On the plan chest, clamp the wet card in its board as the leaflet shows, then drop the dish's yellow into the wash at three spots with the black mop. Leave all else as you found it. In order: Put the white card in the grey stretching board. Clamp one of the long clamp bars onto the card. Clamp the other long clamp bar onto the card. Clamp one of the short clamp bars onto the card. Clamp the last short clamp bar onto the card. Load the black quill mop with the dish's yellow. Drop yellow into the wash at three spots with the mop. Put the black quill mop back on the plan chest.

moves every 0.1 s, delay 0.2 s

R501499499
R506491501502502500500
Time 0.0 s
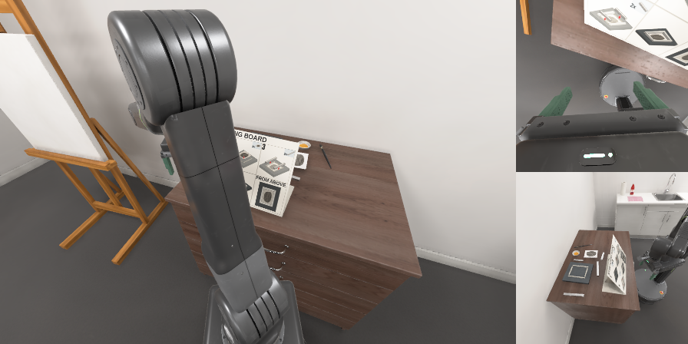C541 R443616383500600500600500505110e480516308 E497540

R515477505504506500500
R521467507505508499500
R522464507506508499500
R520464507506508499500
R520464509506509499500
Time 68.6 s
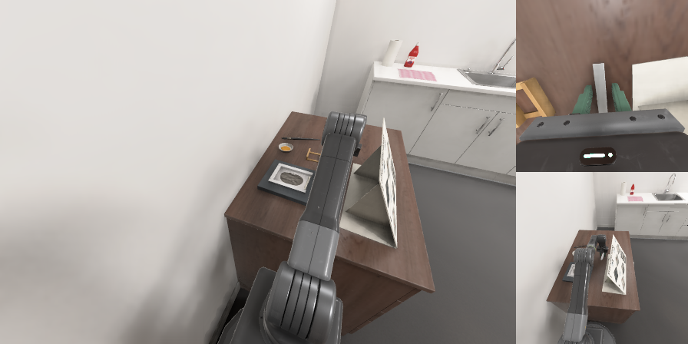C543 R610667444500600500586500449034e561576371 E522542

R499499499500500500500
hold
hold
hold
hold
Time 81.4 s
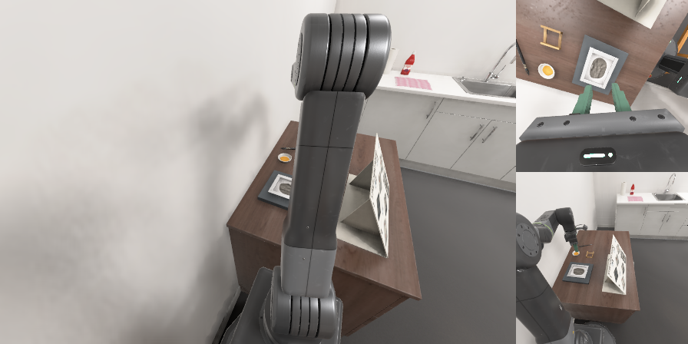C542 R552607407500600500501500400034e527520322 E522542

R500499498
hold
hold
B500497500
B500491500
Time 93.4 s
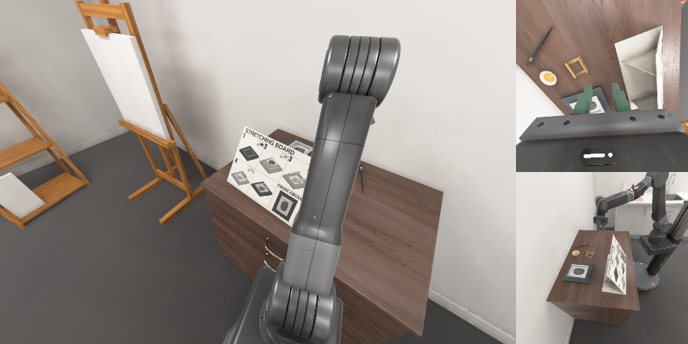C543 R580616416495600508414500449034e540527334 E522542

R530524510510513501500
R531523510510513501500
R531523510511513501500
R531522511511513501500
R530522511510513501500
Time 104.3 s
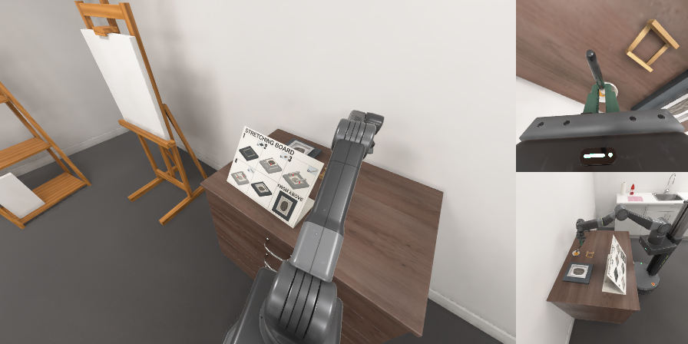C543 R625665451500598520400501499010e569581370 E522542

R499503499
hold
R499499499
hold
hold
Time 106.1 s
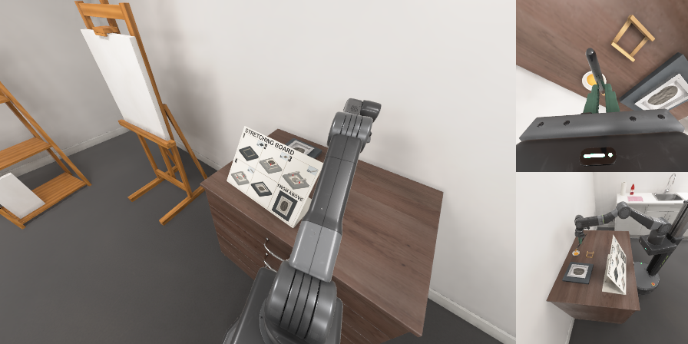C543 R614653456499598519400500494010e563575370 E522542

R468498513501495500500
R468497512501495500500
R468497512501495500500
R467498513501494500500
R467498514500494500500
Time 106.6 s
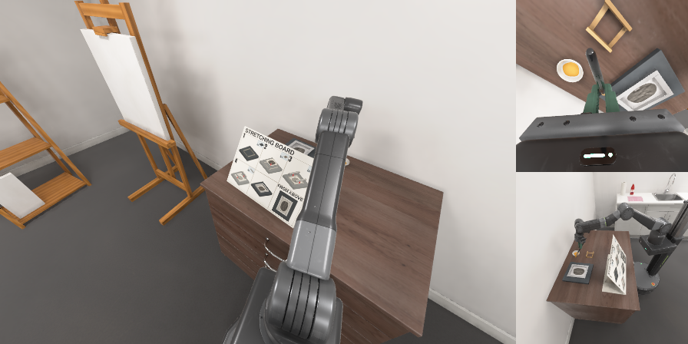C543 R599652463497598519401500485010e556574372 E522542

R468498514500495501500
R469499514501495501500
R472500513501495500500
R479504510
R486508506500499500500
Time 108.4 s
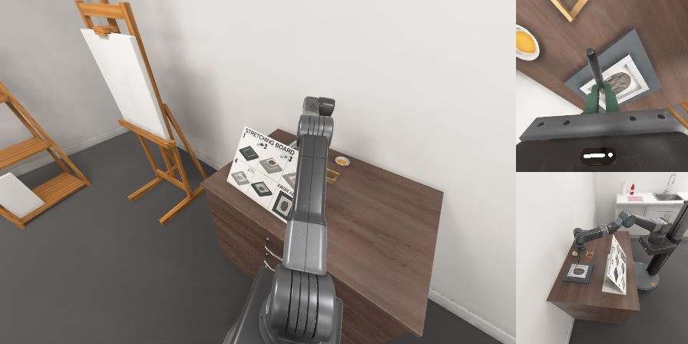C543 R576657475495598520404500473010e544581379 E522542

R499500498
R498502498
R497503498
R497504498
R498504498
R500504498
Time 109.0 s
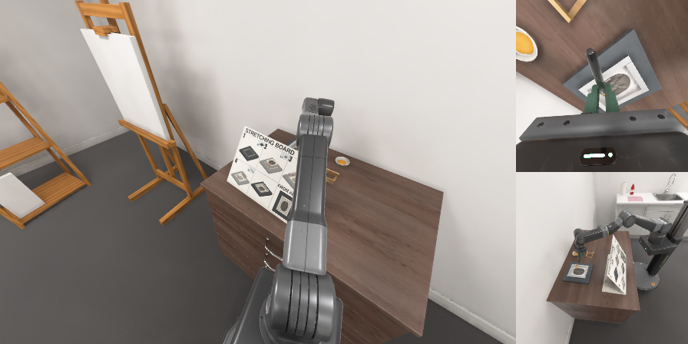C543 R575658475495598520404500473010e544581379 E522542

R500504498
R500504498
R500503499
R500502499
R500502499
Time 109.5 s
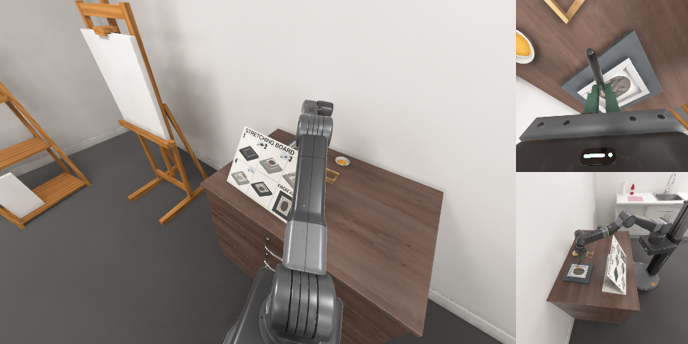C543 R575661474495598520404500473010e544581379 E522542

R500502499
R500501499
hold
hold
R500493498
R498487498
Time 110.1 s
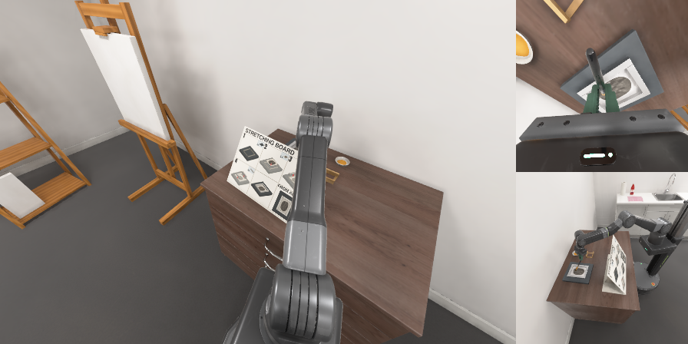C543 R575662475494598520404500473010e544582379 E522542

R490488497
R481495496
R477499496
R479500496
R487499497
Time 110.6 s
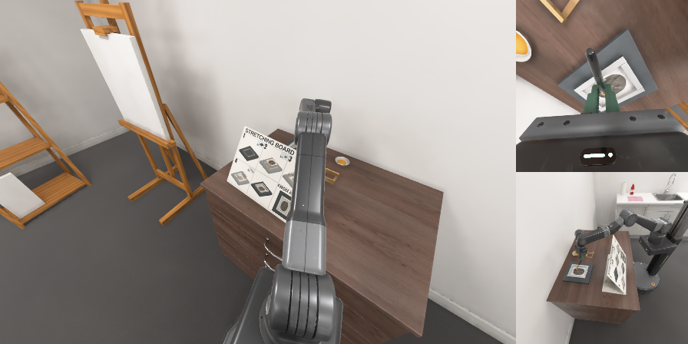C543 R571659474495598520404500473010e541578378 E522542

hold
hold
hold
R500499499
R500501499
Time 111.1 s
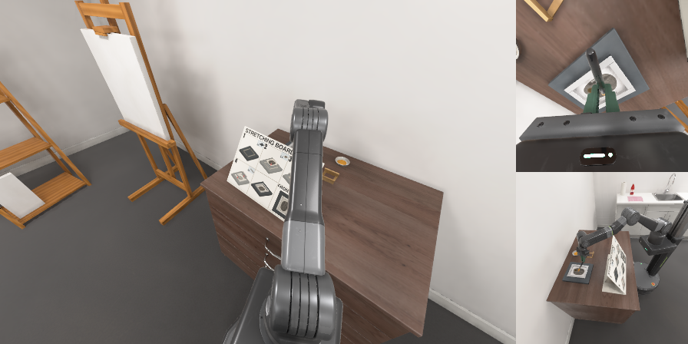C543 R565659473495598520404500473010e538575377 E522542

R500503500
R500503500
R500503499
R500503499501500500500
R500502499
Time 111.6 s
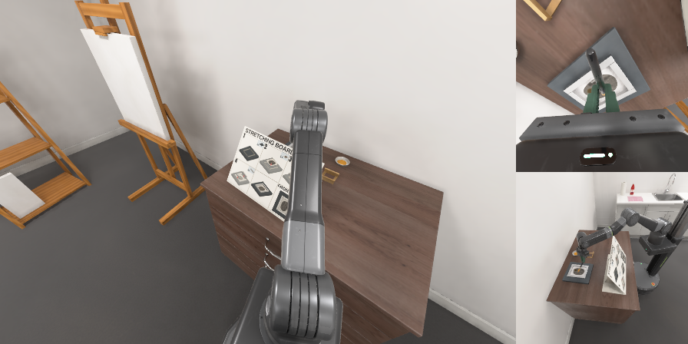C543 R565660474495598520404500473010e538576378 E522542

R500502499
R500502498
hold
hold
hold
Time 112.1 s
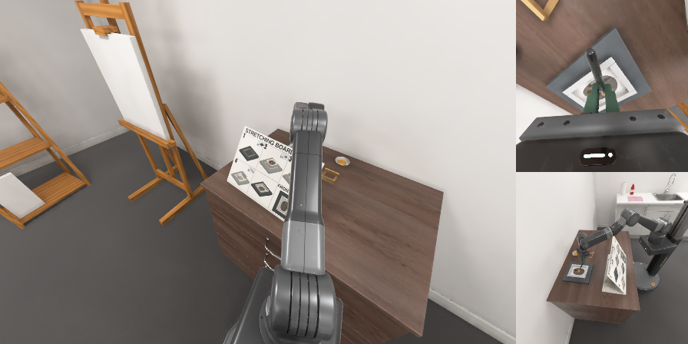C543 R565662474495598520404500473010e538576378 E522542

R500492499
R500487497
R501489489
R502495479
R502498474
R501498475
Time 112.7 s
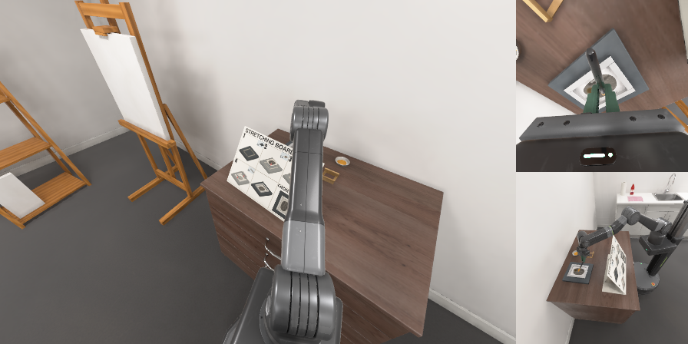C543 R565659472495598520404500473010e538573376 E522542

R500498484
hold
R500500499499500500500
hold
hold
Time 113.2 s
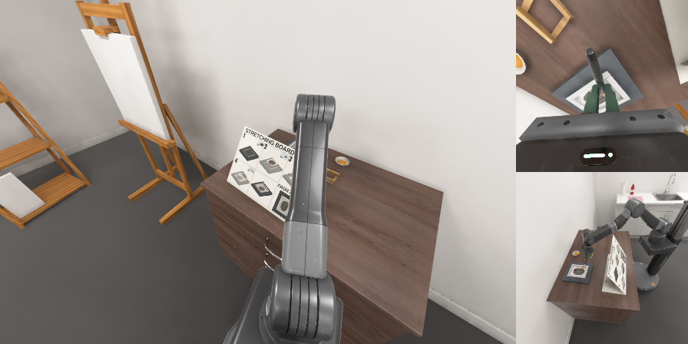C543 R565658463495598520404500473010e538563371 E522542

hold
R500501500
R499503500
R499505500
R500504500
R500504499
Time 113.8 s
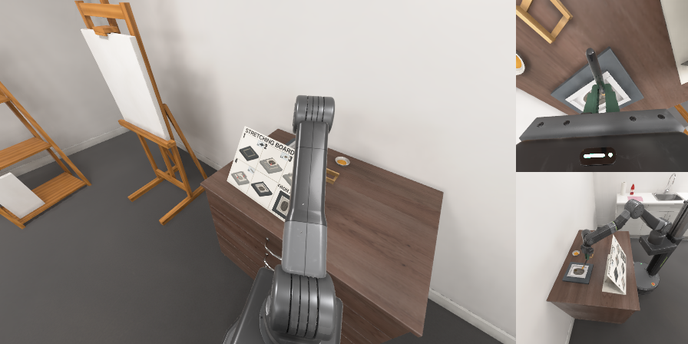C543 R565659463495598520404500473010e538564372 E522542

R500503499
R500502499
R500501499
R500501499
R500501499
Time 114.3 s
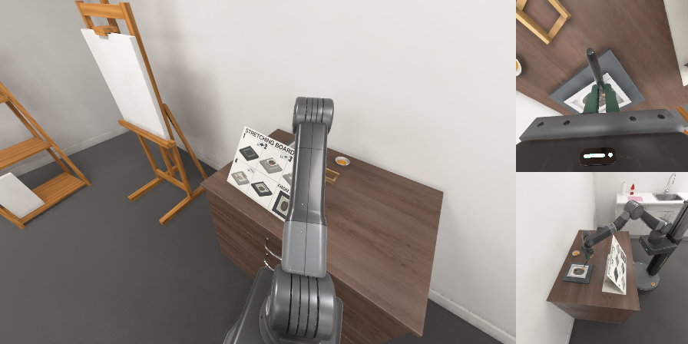C543 R565662464495598520404500473010e538566373 E522542

hold
hold
R500493499
R500487500
R500489508
R500495517
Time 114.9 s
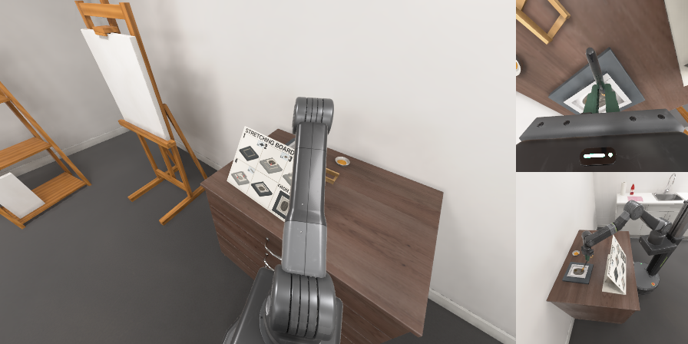C543 R565661464494598520404500473010e538565372 E522542

R500500522
R500500520
R500499511501500501500
R500498503
R500498499
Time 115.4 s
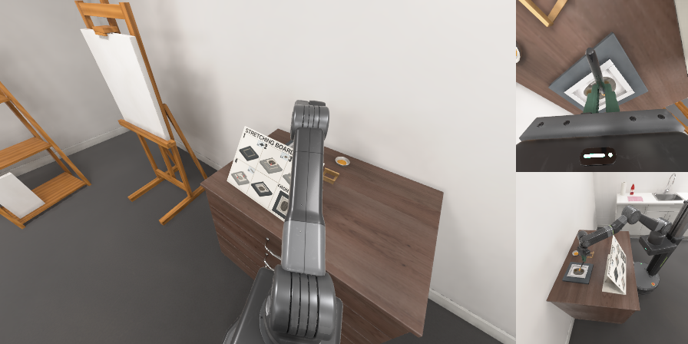C543 R565659472495598519404500473010e538574377 E522542

hold
R500500499
R500501499
R500503500
R499505500
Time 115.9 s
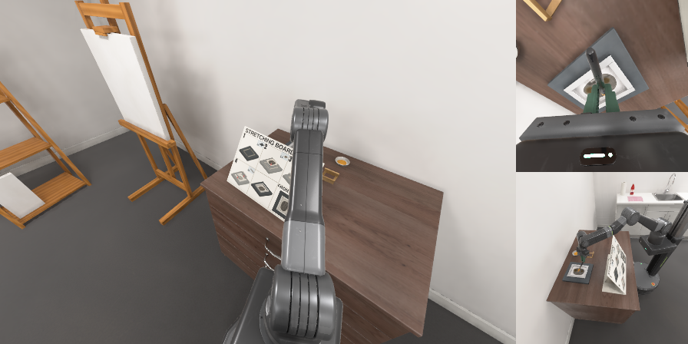C543 R565659473494598520404499473010e538575377 E522542

R500505499
R500504499
R501502499
R500502499
R500501498
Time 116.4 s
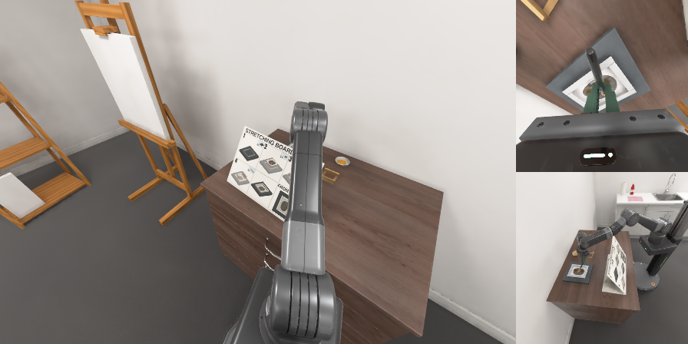C543 R565662474494598520404499473010e538576378 E522542

R500501498
R500501498
hold
R500501499
hold
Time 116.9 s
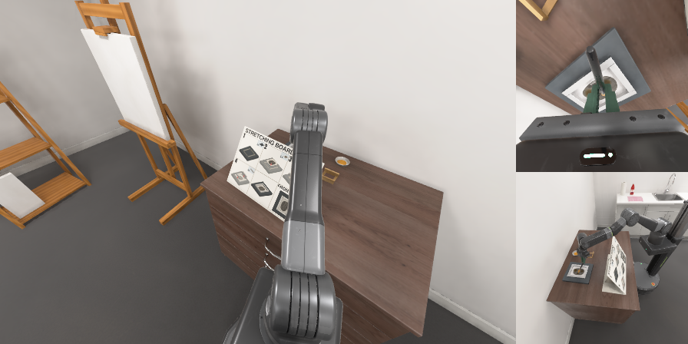C543 R565663474494598520404499473010e538576378 E522542

R500499499
hold
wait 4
R500488499
R502478499
R512478499501501500500
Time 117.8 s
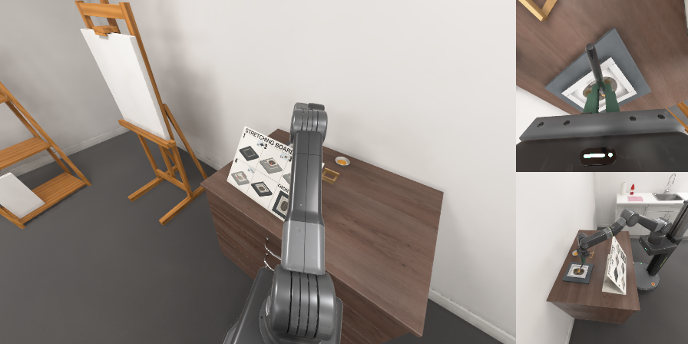C543 R565662474494598520404499473010e538576378 E522542

R522486499501503500500
R528490500501504500500
R529491500502504500500
R529491500502504500500
R527492500502504500500
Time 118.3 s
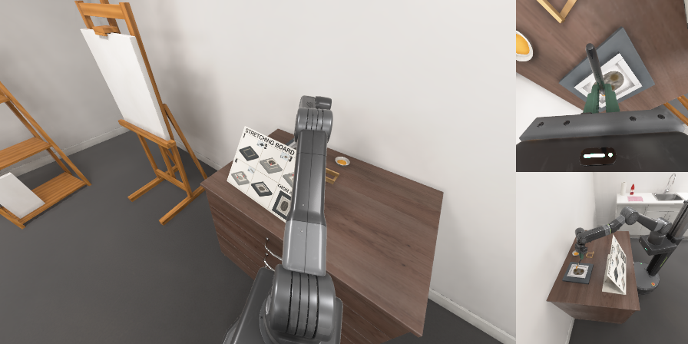C543 R574654474495597522403500477010e544576377 E522542

R517495500
hold
hold
hold
R516500491502503500500
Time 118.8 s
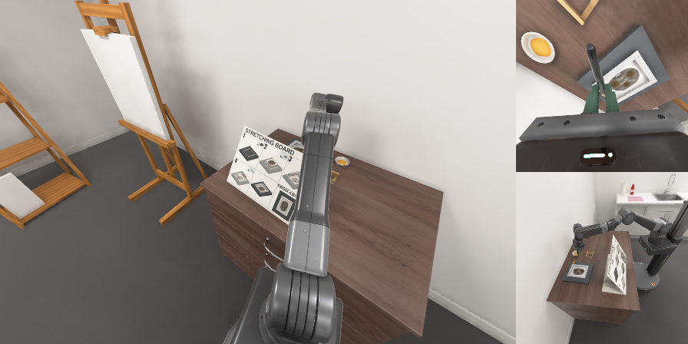C543 R583651474495597524402500482010e547578377 E522542

R532502483503506500500
R538502480503507501500
R534503482503507500500
R534502482504507500500
R534501482504507500500
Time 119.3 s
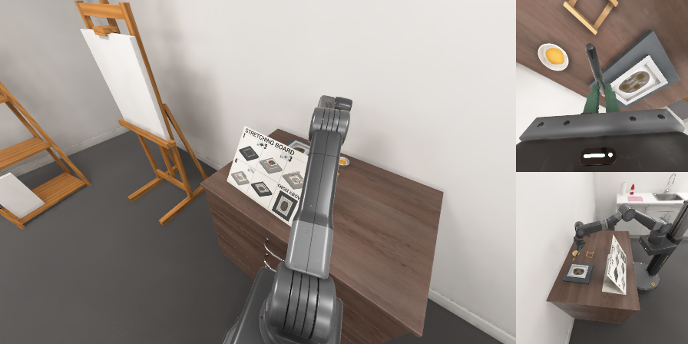C543 R595652468497596528401500490010e554572372 E522542

R535500482504507500500
R534503482504507500500
R532509482507507499500
R528516481511507498500
R526520480513508498500
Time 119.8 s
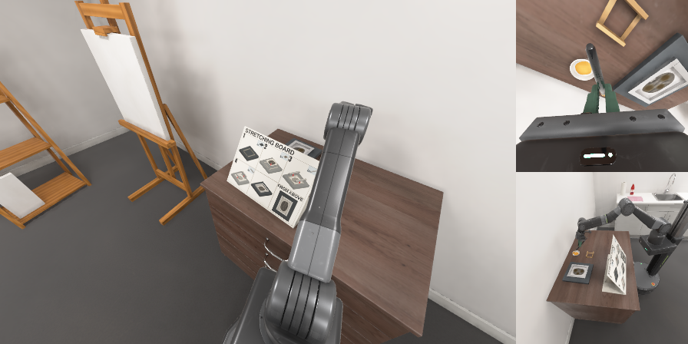C543 R613654459501594535400500503010e563567366 E522542

R526520481514508498500
R526521482514507498500
R526522482514507498500
R526522482513507498500
R526522483513507498500
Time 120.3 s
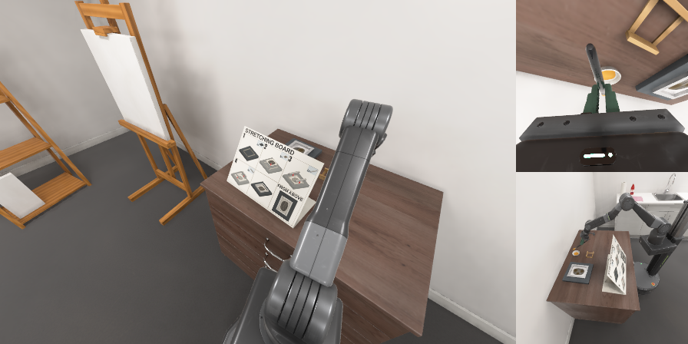C543 R628666449511582556401501517010e571564359 E522542

R525522484514508498500
R523522486513507497500
R513520492512505497500
R504516498510503498500
R500514500506501498500
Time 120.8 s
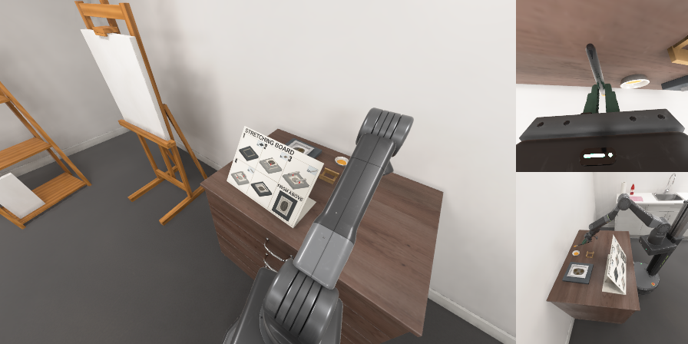C543 R641678441523566572405501530010e582570355 E522542

R499513501
R498508500
hold
hold
hold
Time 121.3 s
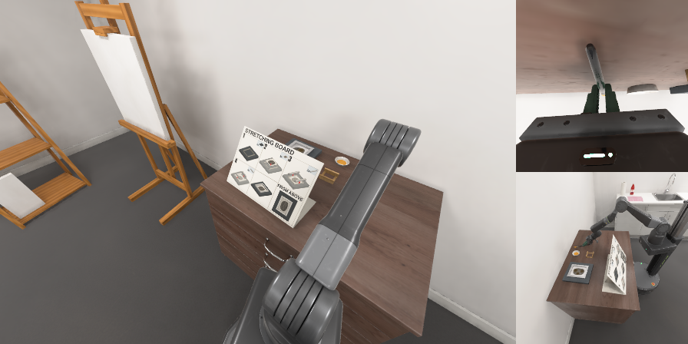C543 R642685441526560576405500532010e586575355 E522542

hold
hold
hold
R498498501
hold
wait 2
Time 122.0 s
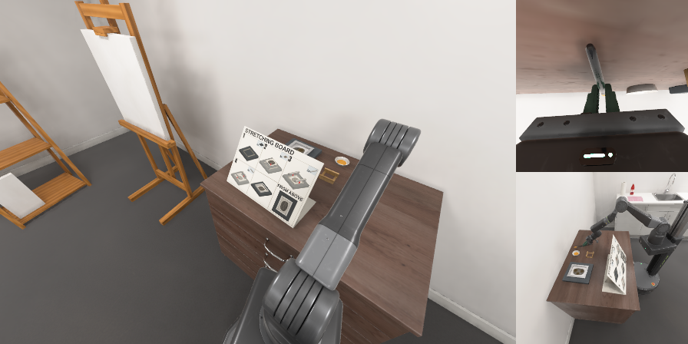C543 R641685442526560576405500532010e586574355 E522542

R499500499
R500501499
R500502499
R500502499
hold
R499501499
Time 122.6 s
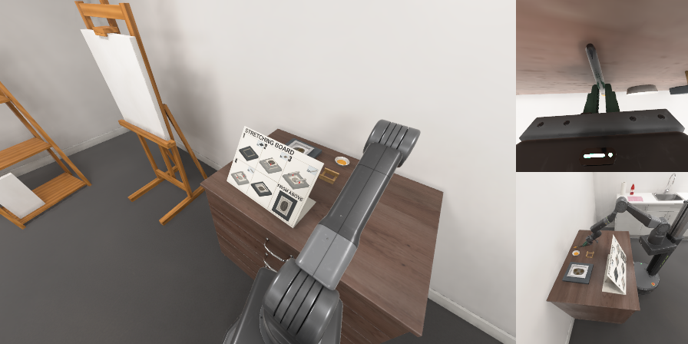C543 R642686442526560576405500532010e586575355 E522542

R499501499
R499502499
hold
R499499499
hold
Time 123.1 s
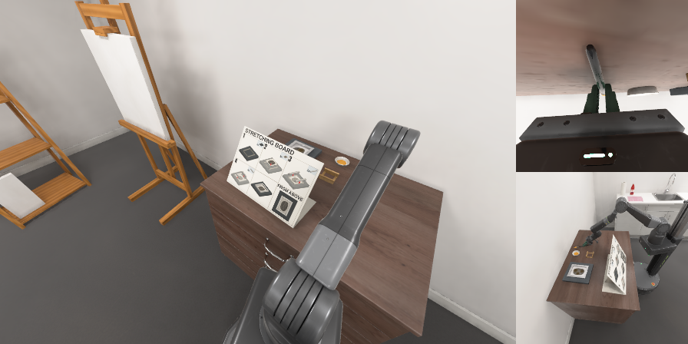C543 R642686442526560576405500532010e587576355 E522542

hold
hold
hold
hold
R499499500500500500514
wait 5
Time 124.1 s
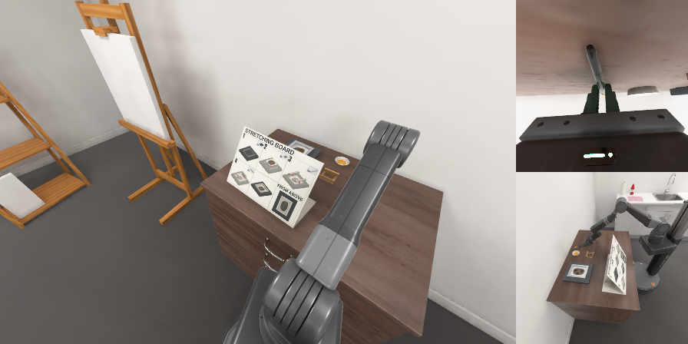C543 R642686442526560576405500532011e587576355 E522542

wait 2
R499489499
R498478499500500500519
R492468498497499501500
R486465497494498502536
R484462498492497502500
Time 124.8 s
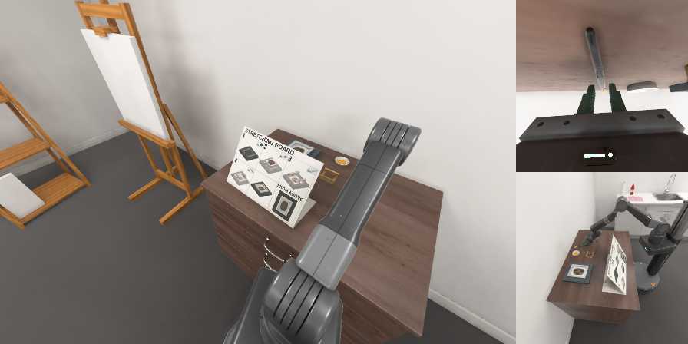C543 R641681441525560576405500532024e583570354 E522542

R485462498492497502540
R486463497492497502534
R486463496492497502530
R486463495492497502500
R486463495492497501517
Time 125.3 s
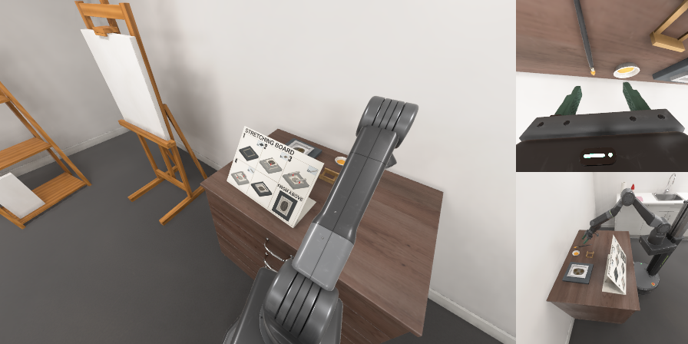C543 R634661440518571568403500526087e572555351 E522542

R485463496492497501500
R485465496492497502500
R491478497
R497492498
hold
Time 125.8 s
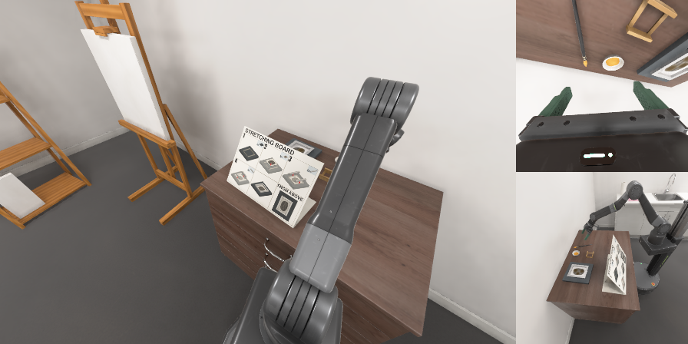C543 R627644439513580559402500521110e565546347 E522542

hold
hold
hold
hold
hold
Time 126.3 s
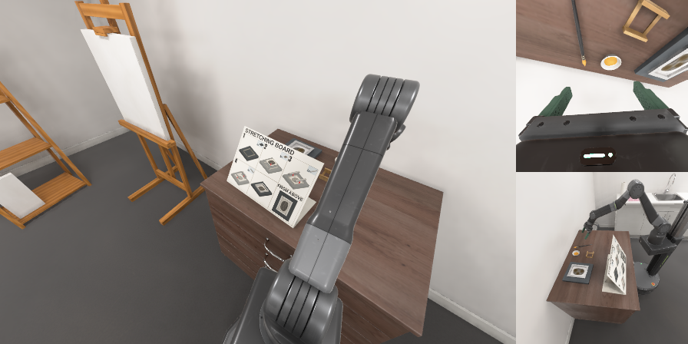C543 R626642438512581558402500521110e564545347 E522542

hold
hold
hold
hold
hold
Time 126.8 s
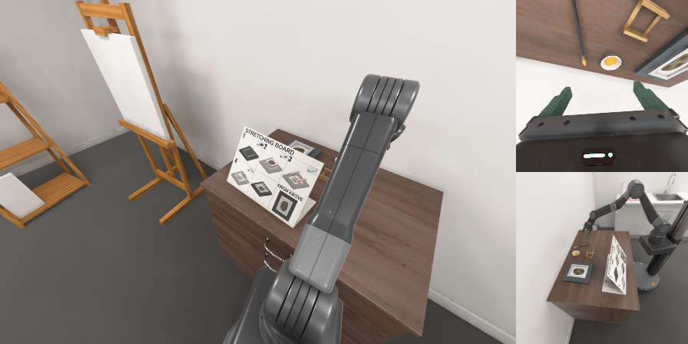C543 R627642438512581558402500521110e564545347 E522542

done
